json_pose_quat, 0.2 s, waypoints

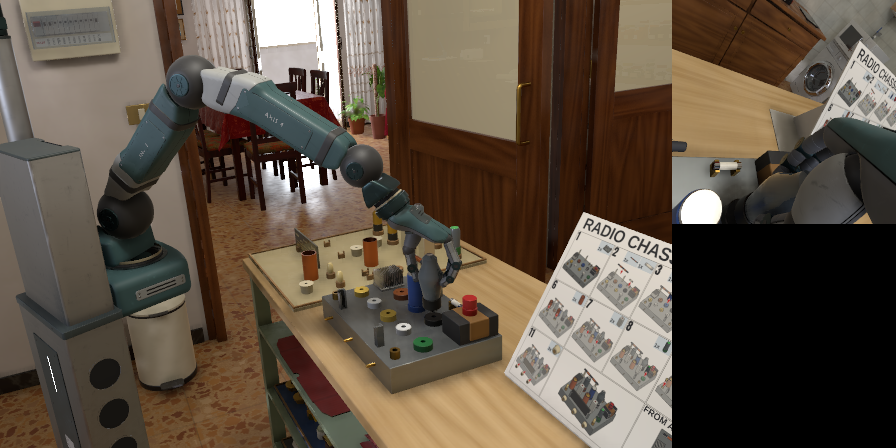R 349 -586 962, 0 0 -100, 42 -91 0, 35, tips 15 21 124, 21 70 125, 4 71 125. Base. Camera -462 -1239 1422, 64 70 -32, 72 -69 -8
{"arm": {"position": [0.349, -0.586, 0.962], "rotation": [0.001, 0.976, 0.217, -0.001], "gripper": 0.035, "thumb": [0.015, 0.021, 0.124], "index": [0.021, 0.070, 0.125], "middle": [0.004, 0.071, 0.125]}, "base": [0.000, 0.000, 0.000]}

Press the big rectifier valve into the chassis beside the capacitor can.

{"arm": {"position": [0.349, -0.586, 0.961], "rotation": [0.000, 0.976, 0.217, 0.000], "gripper": 0.021, "thumb": [0.017, 0.043, 0.118], "index": [0.020, 0.056, 0.121], "middle": [0.004, 0.063, 0.122]}}
